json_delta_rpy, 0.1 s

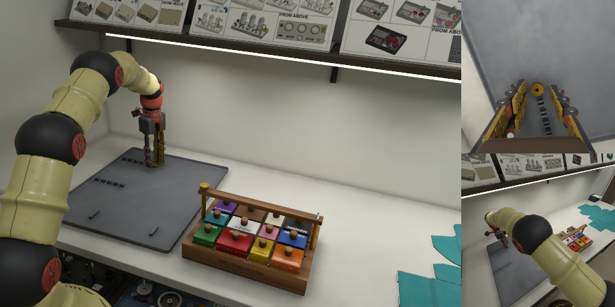R 623 482 897, 0 0 -100, -97 -26 0, 42. Base. Camera -55 -549 1545, 65 61 -45, 71 -70 6

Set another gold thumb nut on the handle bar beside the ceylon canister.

{}
